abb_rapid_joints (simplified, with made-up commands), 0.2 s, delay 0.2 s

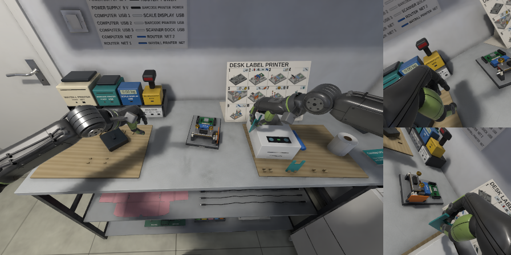R joints 98 63 -102 100 90 -37 -1, 555 -247 982, 18 6 -98, 77 61 17, 0, tips 15 39 124, 24 53 125, 8 54 125, -10 42 56, -22 42 51. L joints 57 56 -57 115 44 -58 57, 540 183 973, 23 -26 -94, -96 8 -25, 17, tips 15 -24 124, 15 -69 126, 6 -44 74, -10 -41 66, -21 -39 60. Torso joints 409. Base. Head 0 43. Camera 105 0 1382, 73 0 -69, 0 -100 0
T_ROB_R: MoveAbsJ [98.3,62.7,-102.5,100.1,89.8,-37.2,-1.2], v10, fine, tool0;
T_ROB_R: g_MoveTo 0.0;
T_ROB_R: Set_thumb [15.4,39.4,123.5];
T_ROB_R: Set_index [24.0,53.3,124.9];
T_ROB_R: Set_middle [8.2,53.6,124.7];
T_ROB_R: Set_ring [-10.3,42.0,55.9];
T_ROB_R: Set_little [-21.9,41.8,50.8];
T_ROB_L: MoveAbsJ [56.7,56.2,-56.5,115.5,43.9,-57.9,57.1], v10, fine, tool0;
T_ROB_L: g_MoveTo 16.8;
T_ROB_L: Set_thumb [14.9,-24.5,124.2];
T_ROB_L: Set_index [15.3,-68.6,125.6];
T_ROB_L: Set_middle [6.3,-44.0,74.2];
T_ROB_L: Set_ring [-9.7,-40.5,65.9];
T_ROB_L: Set_little [-21.5,-38.7,59.8];
Set_torso [408.6];
Set_base [0.0,0.0,0.0];
Set_head [0.0,43.4];

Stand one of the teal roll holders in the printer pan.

T_ROB_R: MoveAbsJ [86.8,50.9,-91.4,77.4,116.5,-42.2,-44.6], v500, fine, tool0;
T_ROB_R: Set_thumb [18.8,65.0,111.9];
T_ROB_R: Set_index [21.0,41.0,119.1];
T_ROB_R: Set_middle [5.3,40.8,117.8];
T_ROB_R: Set_ring [-10.6,42.2,55.8];
T_ROB_R: Set_little [-21.3,41.0,51.4];
T_ROB_L: MoveAbsJ [56.7,56.2,-56.5,115.6,43.9,-57.9,57.1], v10, fine, tool0;
T_ROB_L: Set_thumb [14.8,-24.6,124.2];
T_ROB_L: Set_index [15.1,-68.9,125.6];
T_ROB_L: Set_middle [6.2,-43.2,73.7];
T_ROB_L: Set_little [-21.3,-38.6,59.8];
